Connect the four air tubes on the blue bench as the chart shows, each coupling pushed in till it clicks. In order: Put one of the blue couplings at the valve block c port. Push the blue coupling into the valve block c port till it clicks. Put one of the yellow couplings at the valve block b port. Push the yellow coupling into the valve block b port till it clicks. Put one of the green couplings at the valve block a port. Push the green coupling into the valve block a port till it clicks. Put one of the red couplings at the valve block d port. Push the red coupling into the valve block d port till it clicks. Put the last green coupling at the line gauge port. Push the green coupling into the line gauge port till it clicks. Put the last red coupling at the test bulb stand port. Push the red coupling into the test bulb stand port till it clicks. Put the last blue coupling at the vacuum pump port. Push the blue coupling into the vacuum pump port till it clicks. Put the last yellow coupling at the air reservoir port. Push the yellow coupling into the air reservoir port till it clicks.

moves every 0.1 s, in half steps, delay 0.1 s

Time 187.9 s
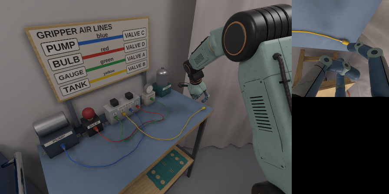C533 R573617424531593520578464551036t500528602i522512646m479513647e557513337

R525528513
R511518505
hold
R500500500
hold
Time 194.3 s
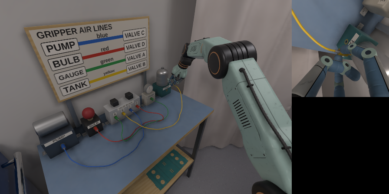C533 R540609461476593527438463570019t500528600i512501642m488502643e560535358

R501524498
R501548498
R501562498
R500562500
R495548507
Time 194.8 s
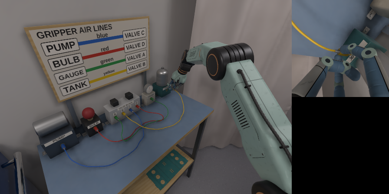C533 R540619460476593527438463570019t500528600i512501642m488502643e560537360

R489530511
R488512512
R490502513
R491500511
R489500511
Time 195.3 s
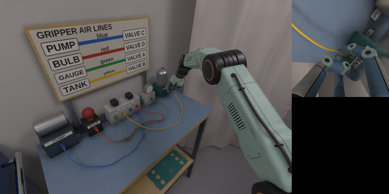C533 R538625464476593527438463570019t500528600i512501642m488502643e559542363

R488498512
R488500512
R488500512
R488500512
R489500511
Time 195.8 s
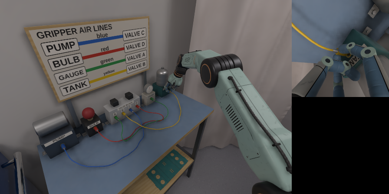C533 R535625466476593527438464570019t500528600i512498641m488498641e558546365

R494500504
R501500498
R505500493
hold
hold
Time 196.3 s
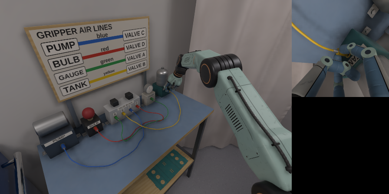C533 R535625466476593528438463570019t500528600i512500641m488500642e558546365

R501498498
hold
Ri501502498m500503498
Ri508504499m492505499
Rm492504499
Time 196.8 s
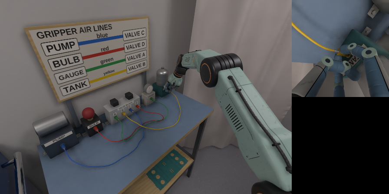C533 R535625466476593527438463570020t500528600i513501641m488501641e558546365

Ri508504498m491504498
Ri506506503m494506503
Rt500500501i501505504m499505504
Rt500500502i496503504m504503504
Ri496502503m504501503
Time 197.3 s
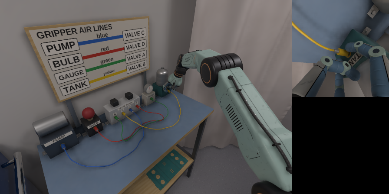C533 R535625466476593527438463570034t500528601i521509643m479509643e558545365

Ri498501503m502501503
hold
hold
hold
R505502493505500504500
R512506486508500508500
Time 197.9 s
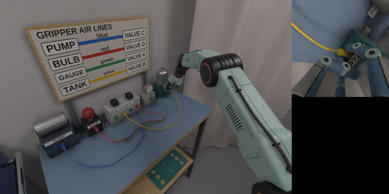C533 R535625466475593528438463569031t500528602i519510647m481511647e558545365

R517506481509500510500
R515504485510500508500
R510502491
hold
hold
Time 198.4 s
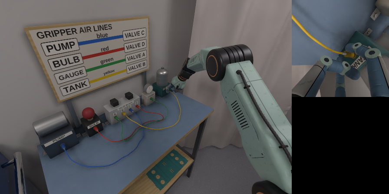C533 R539626462470589534441454566031t500528602i519510647m481511647e560538360

hold
Ri492496500m508495500
Ri489494498m512493498
Ri488494497m512493497
Ri489494496m511494496
Ri488494495m511494495
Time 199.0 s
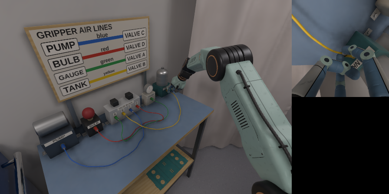C533 R538626462470589534441455567018t500528602i510505646m490505646e560538360

Ri486494494m515493492
hold
Rt500500499m514495493
Rt500500498m514496493
Ri487497494
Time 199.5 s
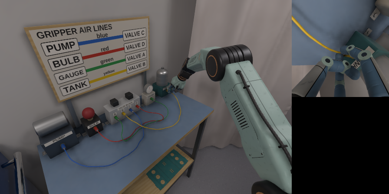C533 R538626462470589534441455567015t500528602i509503646m491502646e560538361

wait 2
R496498505
R491494511
R488494514
R487498516
R484500517
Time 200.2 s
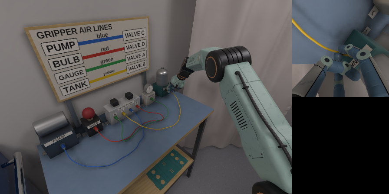C533 R537625464470589534441455567015t500528601i509498645m491498645e560539361

R483498519
R482498518i487506496m513505495
R482500518i488509498m513508497
R482500518i487509497m514508496
R482498516
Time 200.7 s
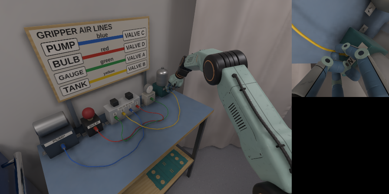C533 R535625467470590533441455567020t500528600i509491643m491491643e559543363

R484498517t500500501
R486500518
R487502516
R486504514
R484504513
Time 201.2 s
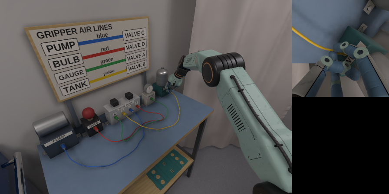C533 R534624468470590533441456567025t500528601i509486641m492487640e559545364

R485502509
R495502502
R503502493
R510502487
R512502486
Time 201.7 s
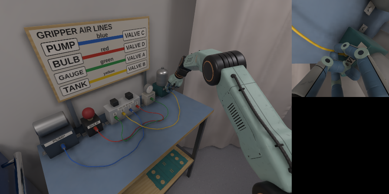C533 R535625466470589533441455567020t500528601i508491642m491491642e559542363

R508502490
Rt500500501i487501494m515500493
Ri487498493m515497492
hold
Ri506504500m496503500
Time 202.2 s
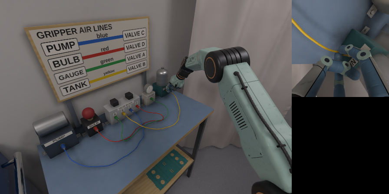C533 R537625465470589534441455567014t500528602i508499645m491499645e559540362

Rt500500499i508505500m492505500
Rt500500498i508505500m492505500
Ri508505499m492505499
Ri509508500m491508500
Ri506507501m494508501
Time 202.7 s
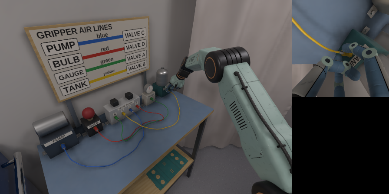C533 R537625464470589534441455567025t500528601i516504645m484504645e559540362

Rt500500501i503506502
Rt500500502m499503502
hold
hold
R503484493
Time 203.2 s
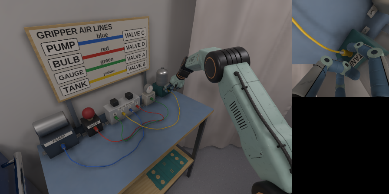C533 R537625464470589534441455567036t500528602i522512646m478512647e559540362

R507468483
R510452470
R510442454
R506436438498500499500
R505436426494500498500
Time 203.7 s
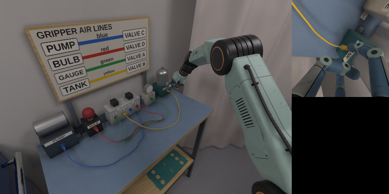C533 R539614456470589534441454566036t500528602i522512646m478512647e560530355

R503440421493500495500
R501446420493500495500
R499450415492500494500
R498452412492498494500
R497456414492500494500
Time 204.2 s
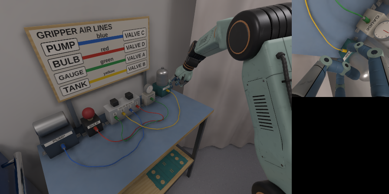C533 R539599434473592530439460569036t500528602i522512646m478512647e559512336

R495460418492500492500
R495464424
R496472436494500498500
R497478449
R498486464
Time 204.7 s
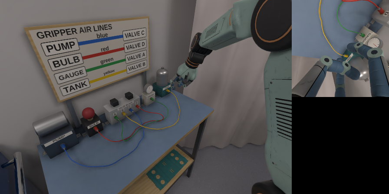C533 R538589414477594526438465570036t500528602i522512646m478512647e559502317

R497492481
hold
hold
hold
hold
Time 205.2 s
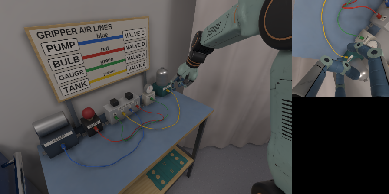C533 R538588411477594526438466570036t500528602i522512646m478512647e559500313

hold
hold
hold
hold
hold
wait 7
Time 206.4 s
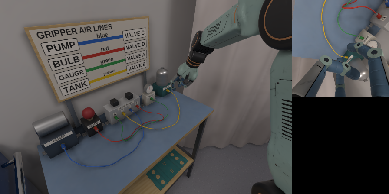C533 R538588411477594526438466570036t500528602i522512646m478512647e559500313

done
